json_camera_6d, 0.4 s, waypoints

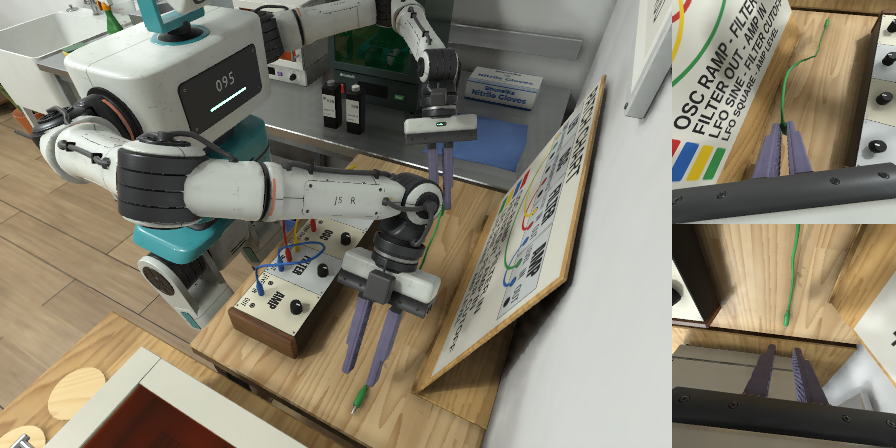R 37 211 593, -25 94 22, 86 32 -40, 28. L 208 -40 805, 7 98 17, -99 5 11, 10. Base. Camera 657, -4 -72 -69
{"right": {"position": [0.037, 0.211, 0.593], "rotation": [0.444, -0.093, 0.891, 0.862, 0.317, -0.397], "gripper": 0.028}, "left": {"position": [0.208, -0.040, 0.805], "rotation": [-0.100, 0.177, -0.979, -0.993, 0.051, 0.111], "gripper": 0.010}, "base": [0.000, 0.000, 0.000]}

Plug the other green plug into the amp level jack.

{"right": {"position": [0.041, 0.215, 0.604], "rotation": [0.427, -0.039, 0.903, 0.863, 0.314, -0.395], "gripper": 0.028}, "left": {"position": [0.205, -0.040, 0.798], "rotation": [-0.030, -0.017, -0.999, -0.998, 0.061, 0.029], "gripper": 0.000}, "base": [0.000, 0.000, 0.000]}
